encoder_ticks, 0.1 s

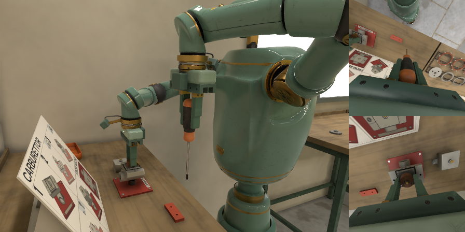R joints 76 7 -77 79 108 -118 -82, 485 4 100, 0 0 -100, 18 -98 0, 34. L joints 144 58 -123 123 148 -104 110, 369 264 302, 0 0 -100, -34 94 0, 29. Torso joints 369. Base. Camera 549 777 444, -26 -94 -23, -97 26 3
2914,2130,1167,2943,3281,709,1110,34,3686,2703,654,3452,3731,867,3303,29,369,0,0,2048

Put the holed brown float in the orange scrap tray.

2920,2131,1167,2946,3288,705,1114,31,3686,2703,654,3452,3731,866,3303,0,369,0,0,2048
